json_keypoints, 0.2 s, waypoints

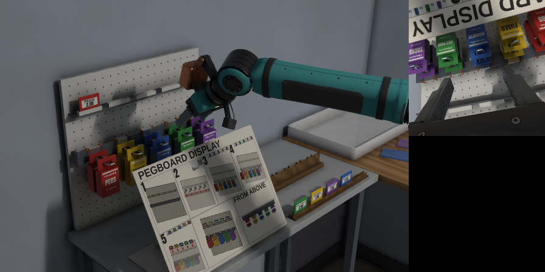R 677 314 1154, 70 11 -70, -15 99 1, 70. Camera -416 1041 1672, 75 -53 -40, -57 -82 0
{"arm": {"points": [592.7, 300.5, 1238.1, 683.7, 269.4, 1153.3, 670.1, 358.4, 1153.9]}}

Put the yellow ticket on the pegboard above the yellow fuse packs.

{"arm": {"points": [548.7, 201.3, 1186.5, 639.3, 170.2, 1101.3, 625.3, 259.2, 1101.6]}}
